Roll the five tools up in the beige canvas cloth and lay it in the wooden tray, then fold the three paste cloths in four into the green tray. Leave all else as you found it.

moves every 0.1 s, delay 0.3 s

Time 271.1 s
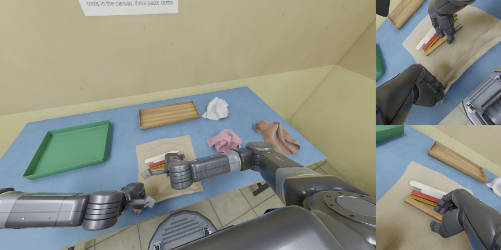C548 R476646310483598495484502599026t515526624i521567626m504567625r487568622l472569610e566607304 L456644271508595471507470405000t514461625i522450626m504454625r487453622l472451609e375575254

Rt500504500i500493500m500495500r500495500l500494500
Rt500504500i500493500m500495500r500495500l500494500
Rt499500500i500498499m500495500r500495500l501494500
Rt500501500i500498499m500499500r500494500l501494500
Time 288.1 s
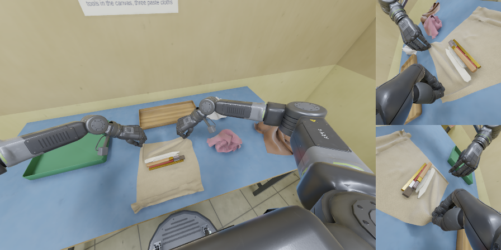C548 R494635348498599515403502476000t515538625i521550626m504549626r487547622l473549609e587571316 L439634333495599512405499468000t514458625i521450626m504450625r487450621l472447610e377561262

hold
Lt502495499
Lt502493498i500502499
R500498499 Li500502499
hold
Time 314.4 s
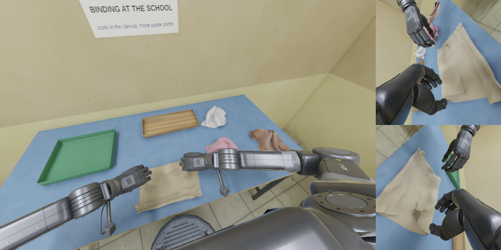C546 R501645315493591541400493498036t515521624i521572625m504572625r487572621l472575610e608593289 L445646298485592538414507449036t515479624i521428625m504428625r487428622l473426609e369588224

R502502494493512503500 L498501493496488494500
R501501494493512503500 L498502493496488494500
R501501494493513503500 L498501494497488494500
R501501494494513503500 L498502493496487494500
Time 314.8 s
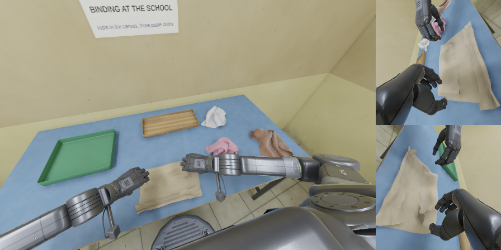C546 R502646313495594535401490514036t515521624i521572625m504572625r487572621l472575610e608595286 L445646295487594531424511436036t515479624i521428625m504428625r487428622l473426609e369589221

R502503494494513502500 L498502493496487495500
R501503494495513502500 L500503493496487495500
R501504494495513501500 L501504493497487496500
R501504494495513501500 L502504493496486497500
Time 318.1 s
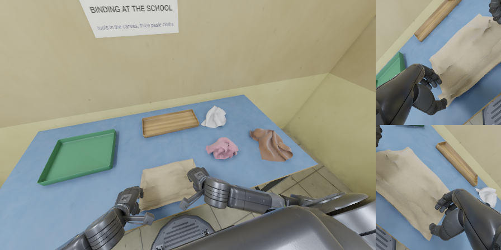C546 R505655300503600499457502590036t515521624i521572625m504572625r487572621l472575610e594620265 L447656279499600499511499401036t515479624i521428625m504428625r487428622l473426609e384610210

R500508501 L498506503501500501500
R500508501 L499507502
R499508502 L499508501
R499507501 L499507502
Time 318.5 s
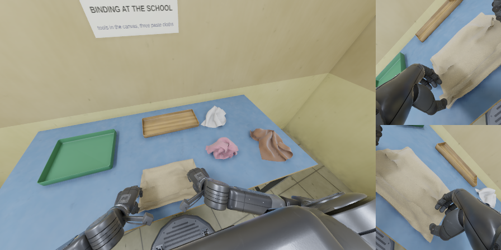C546 R505658300501600502456499590036t515521624i521572625m504572625r487572621l472575610e595620263 L446658280499600501511501401036t515479624i521428625m504428625r487428622l473426609e384610209

R500506501 L499505501
R500504500 L500504501
R500503501 L500503501
hold
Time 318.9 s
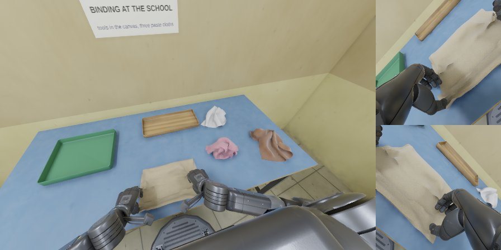C546 R505660301501600502456499590036t515521624i521572625m504572625r487572621l472575610e595620263 L445661280499600501511502401036t515479624i521428625m504428625r487428622l473426609e384610209

L500500501
hold
hold
R501500500t500504500i500495500m500495500r500496500l500496500 L500500500t500495500i500505500m500504500r500506500l500504500
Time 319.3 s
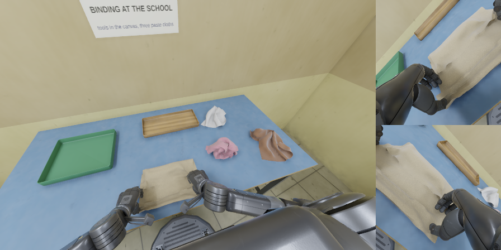C546 R505662301501600502456499590036t515521624i521572625m504572625r487572621l472575610e595620262 L445662280499600502511502401036t515479624i521428625m504428625r487428622l473426609e384610209

L500500499
R502499499i500495500r500496500 L501500498t500495500i500505500m500504500r500506500l500505500
R501499498t500503500i500495500m500495500r500496500l500495500 L501500497t500496500i500505500m500504500r500506500l500505500
R502499497t500503500i500495500m500495500r500496500 L501500496t500496500i500505500m500504500r500506500l500505500
R502500497i500495500r500496500l500495500 L500500496t500496500i500505500m500504500r500506500l500505500
R502500497t500503500i500495500m500495500r500496500l500494500 L500500497t500496500i500505500m500504500r500506500l500506500
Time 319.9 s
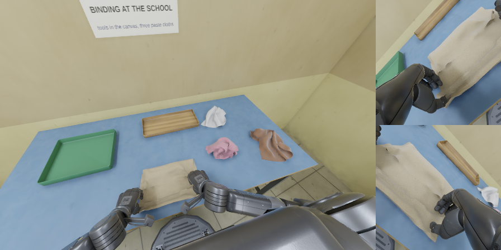C546 R505662300501600502456499590026t515525624i521566625m504567625r487568621l472570610e595620262 L446662280499600502511502401025t515473624i521434625m504433625r487435622l472431609e384610208

R502500498t500503500i500495500m500495500r500496500l500494500 Lt500496500i500505500m500504500r500506500l500506500
R501500499t500503500i500495500m500495500r500496500l500494500 L500500499t500496500i500505500m500504500r500506500l500506500
R501500499t500503500i500494500m500495500r500496500l500494499 Lt500496500i500506500m500504500r500506499l500506500
Rt500504500i500494500m500495500r500496500l500494499 Lt500496500i500506500m500504500r500506499l500506500
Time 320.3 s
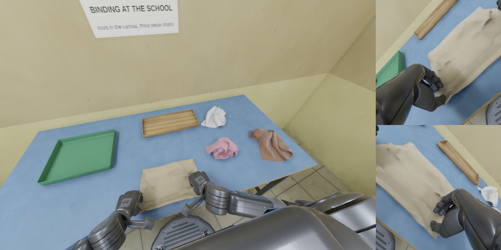C546 R506662298501600502456499590017t515528624i521560626m504560625r487563621l472563610e596620261 L446662278499600502511502401014t515469624i521440626m504438625r487442622l472438609e384610207

Ri500494500m500495500r500496500l500494500 Lt500496500i500506500m500504500r500506500l500506500
Rt500504500i500494499m500495500r500496500l500495500 Lt500496500i500506499m500505500r500505500l500506500
Rt499504501i500494499m500495500r500496500l501495500 L500500501t500495500i500506499m500505500l501506500
Rt499504500i500495499m500495500r500495500l501495500 Lt500495500i500505499m500505500
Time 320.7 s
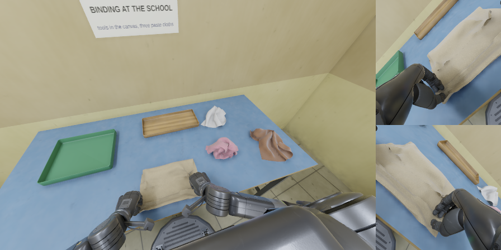C546 R506662298501600502456499590008t516532624i521554626m504555625r487558621l472556609e596620260 L446662278499600502511502401005t515464624i521446626m504442625r487449621l472445610e384610207

Rt500505500m500495500r500495500 Lt500494500m500505500
Rt500506500r501495500 Lt500493500m500505500
Rt500506500r501495500 Lt500493499m500505500
Rt500507500 Lt501495498i499502499m500501499
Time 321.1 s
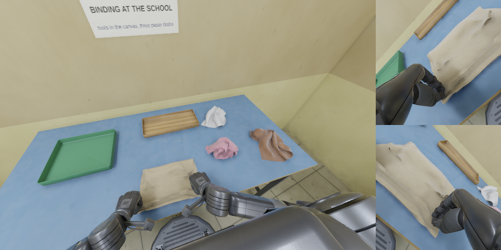C546 R506662298501600502456499590000t515536625i521548625m504549625r487553621l472550609e596620261 L446663278499600502511502401000t515461625i522450625m504448625r487453621l473451610e384610207

Rt501509499 Lt502491497i499505498m500501499
Rt501509499 Lt502487495i499507497m500502498
Rt501508497i500497499m500498499
Rt502512495i499494497m500497498
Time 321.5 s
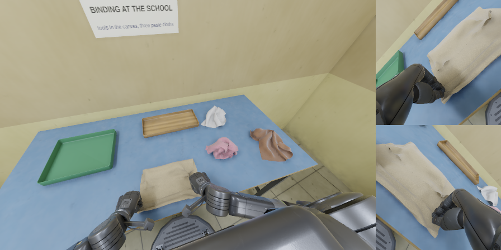C546 R506662298501600502456499590000t514538626i521548625m504547626r488548621l473549609e596620261 L446662278499600502511502401000t514459625i521452625m504451625r487453621l473451610e384610207

Rt502515495i499492497m501496498
hold
hold
hold
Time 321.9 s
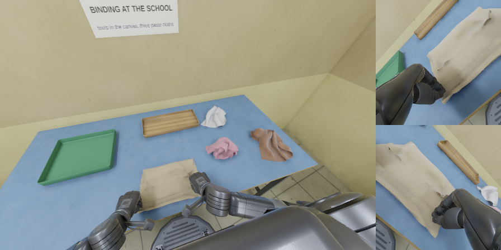C546 R506662298501600502456499590000t514541625i521549625m504547625r488547621l473549609e596620261 L446663278499600502511502401000t512458625i522454624m503452625r487453621l473451610e384610207

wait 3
R499499501 L500498501
R499497502499500499500 L500497501499500499500
R499495502 L500495501
R500494502498500499500e499498507 L500494502498500499500
R500494501498500500500e499498507 L500493502498500500500
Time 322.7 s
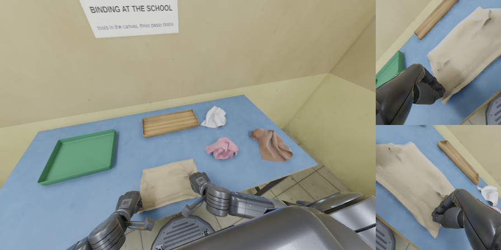C546 R506662298501600502456499590000t514543625i522550625m505546625r488547621l473549609e596620261 L446662278499600501511502401000t512458624i522454624m503452625r487453621l473451610e384610207

R500493502498500500500 L500493502498500500500
R499494501498500500500 L500494502498500500500
R500494502498500499500 L499495502498500499500t503498500i499498501m501499501r500498500l500499500
Rt500501499i499500500m499504500r500504500l500502500 L499496502i499496501m501499500r500496500l500496500
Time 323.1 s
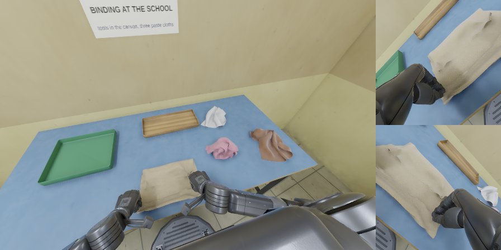C546 R506660298502600500456501590000t515542625i522550625m505546625r488547621l473549609e596620263 L446661278500600499511499401000t512458625i522454624m503451625r487453621l473451610e384609208

R500497501l500504500 L499497501499500500500t503498500
R500499500499500500500 Lt502495498i500500499
Rt501504499i500498499m500501500 Lt502492497i500503499m500502499
R500500501t501506498i500497499 Lt502491497i500505499
